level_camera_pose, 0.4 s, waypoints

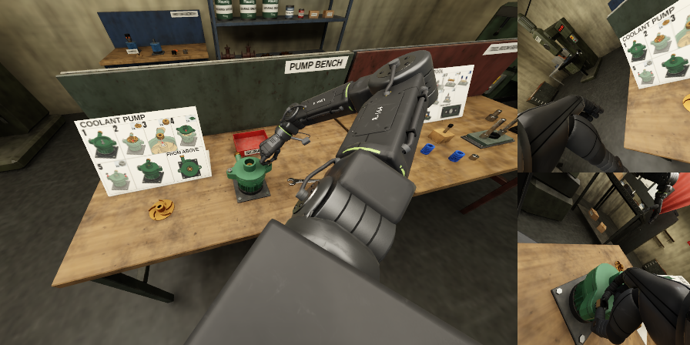R 35 475 481, -13 99 6, -82 -7 -57, 6, tips 15 25 90, 15 50 92, 6 38 52, -8 36 47, -18 35 43. L -477 292 120, 0 100 0, 83 0 -56, 81, tips 13 10 103, 18 -89 104, 3 -90 105, -11 -90 102, -24 -88 86. Base. Head -56 48. Camera 598, 0 74 67, 100 0 0
R509619370487599506418493443006t500500500i500500500m500500500r500500500l500500500 L381573280500600500583500444081t500500500i500500500m500500500r500500500l500500500 B500500500 E500500

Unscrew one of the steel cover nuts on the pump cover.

R508619370482598502457493410000t500505498i501495498m500499501r500499501l501499501 B500500501 E501500
